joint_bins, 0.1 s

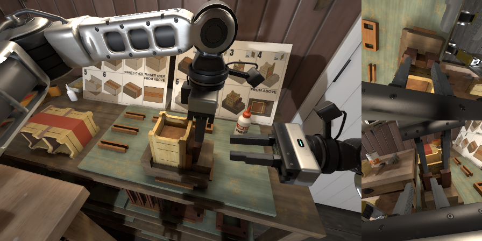R joints 15 33 -15 124 103 -68 133, 344 -42 176, 0 98 -18, 100 0 1, 33. L joints 98 23 -84 105 99 -97 -6, 381 37 173, 0 0 -100, -100 -1 0, 38. Torso joints 431. Base. Head 14 42. Camera 121 20 431, 72 18 -67, 24 -97 0

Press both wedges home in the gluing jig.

128 128 128 128 128 128 128 76 128 128 128 128 129 128 128 88 128 128 128 128 128 128
